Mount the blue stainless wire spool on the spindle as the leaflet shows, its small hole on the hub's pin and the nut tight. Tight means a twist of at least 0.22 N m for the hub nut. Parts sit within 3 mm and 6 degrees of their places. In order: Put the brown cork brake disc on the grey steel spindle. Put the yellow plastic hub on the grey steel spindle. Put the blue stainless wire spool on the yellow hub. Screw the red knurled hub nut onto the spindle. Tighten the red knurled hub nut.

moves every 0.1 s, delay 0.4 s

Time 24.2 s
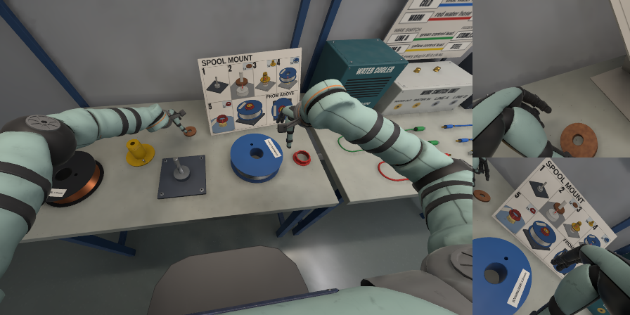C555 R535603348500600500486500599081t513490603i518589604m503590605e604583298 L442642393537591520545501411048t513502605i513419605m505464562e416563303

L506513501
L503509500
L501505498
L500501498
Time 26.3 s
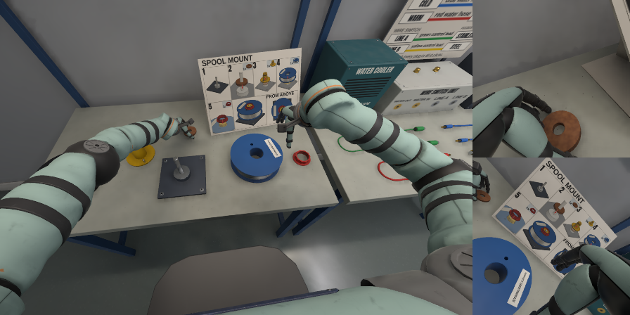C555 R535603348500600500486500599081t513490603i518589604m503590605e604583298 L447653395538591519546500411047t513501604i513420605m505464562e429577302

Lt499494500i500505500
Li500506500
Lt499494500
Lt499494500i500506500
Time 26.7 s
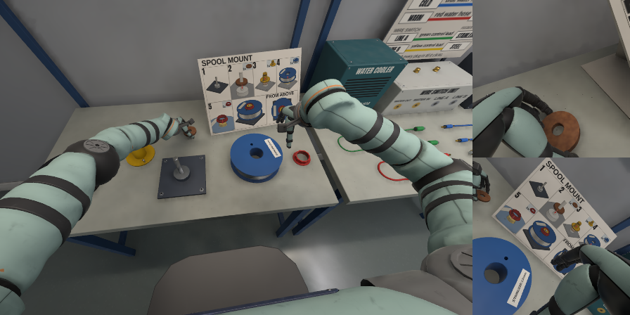C555 R535603348500600500486500599081t513490603i518589604m503590605e604583298 L447653395537591520546500411041t514498604i513425605m505464562e429577302

Lt499498500i500501500
Lt499494500i500506500m500500499
Lt499490500i500510499m500500497
Lt499487500i501513499
L500499497i501511499m500500497
L500496498i501511500m500500497
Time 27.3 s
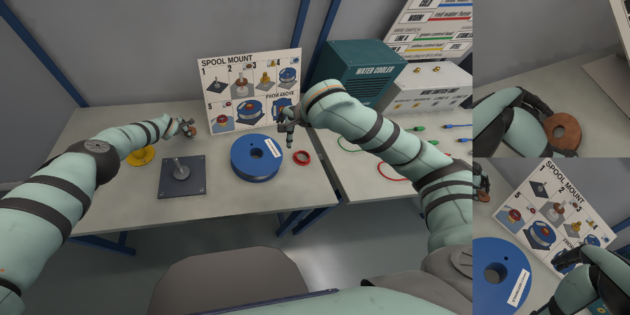C555 R535603348500600500486500599081t513490603i518589604m503590605e604583298 L447653395537591520546501411037t514495604i513429605m505464562e429577302

L499492498
L499484497m500500497
L500477495500499500500t500490500i500511499
L500469490500495500500t501490500i500510499m500500497
L500462484500491500500
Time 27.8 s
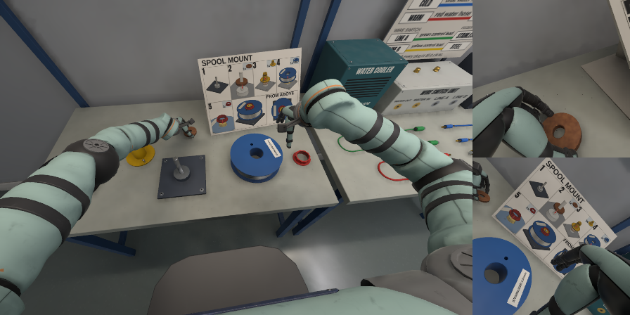C555 R535603348500600500486500599081t513490603i518589604m503590605e604583298 L447653395537591520546500411035t514494604i513430605m505463558e429577302

L501464476499487499500m500500498
L501470471499483499500
L501473470500481500500
L502475471499481500500m500499499
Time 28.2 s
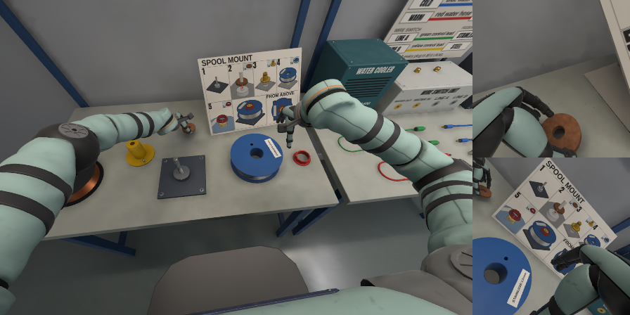C555 R535603348500600500486500599081t513490603i518589604m503590605e604583298 L447645394536591521549501413035t513494605i513431605m505463555e422566304

L502478471499481500500e500479500
L502480471499481501500
L502482472499481501500
L502483471499481500500
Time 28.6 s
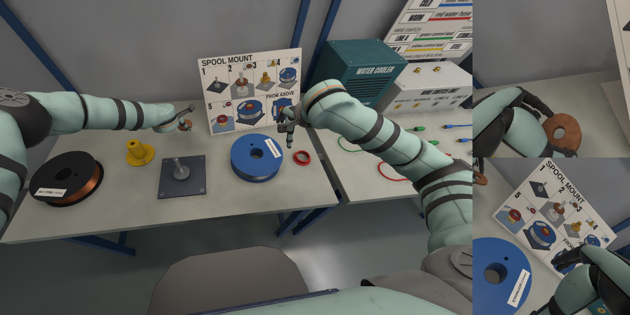C555 R535603348500600500486500599081t513490603i518589604m503590605e604583298 L448631383531590530568501427035t513494605i512431605m505463554e414549304

L502485471499481500500
L501487471498480500500i501509499
L502489471498480500500
L502491472499481501500
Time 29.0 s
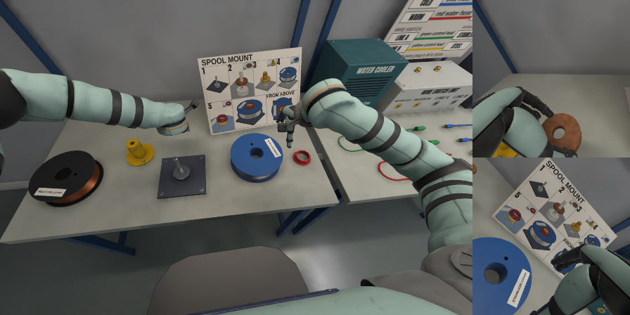C556 R535603348500600500486500599081t513490603i518589604m503590605e604583298 L448622372521590538586501449036t513494605i512431605m505462553e414539303

L502493472499481501500
L502494472499480500500
L502495472499480500500
L502497472499481500500
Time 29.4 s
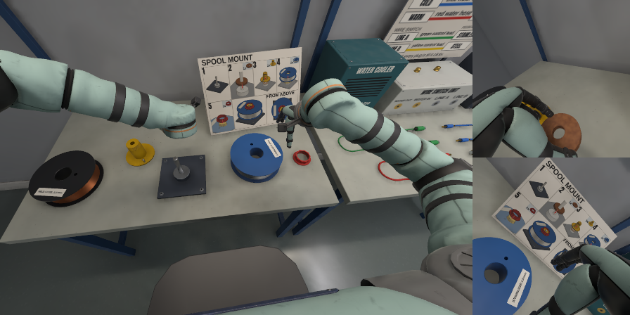C555 R535603348500600500486500599081t513490603i518589604m503590605e604583298 L449617360511590542597500475035t513494605i513430605m505462553e418533304

L502502472499482500500
L502508474498482500500
L501513482498488500500
L500514491499494500500
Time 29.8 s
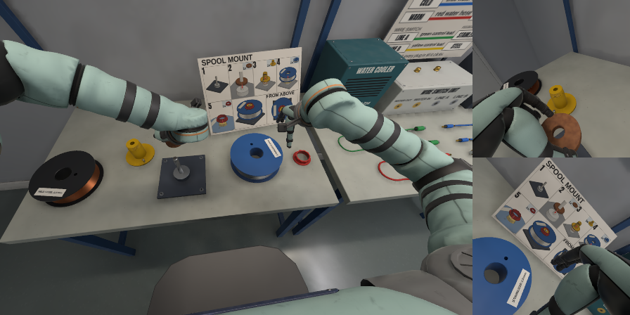C555 R535603348500600500486500599081t513490603i518589604m503590605e604583298 L449614348498590543600500504035t513494605i513430605m505462553e423531304

L499508496
hold
L500499498
hold
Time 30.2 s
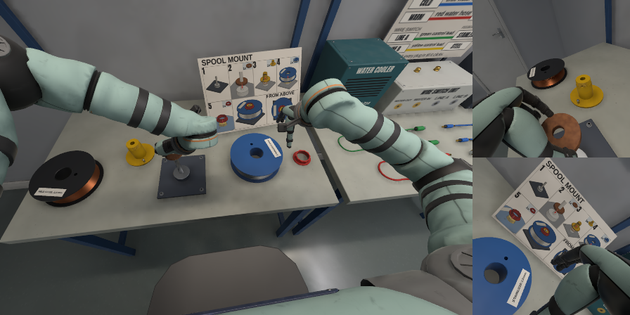C555 R535603348500600500486500599081t513490603i518589604m503590605e604583298 L450618338488591541596500527035t513494605i513430605m505462553e426534306

L499500499
L497503500
L496506500
L497508500
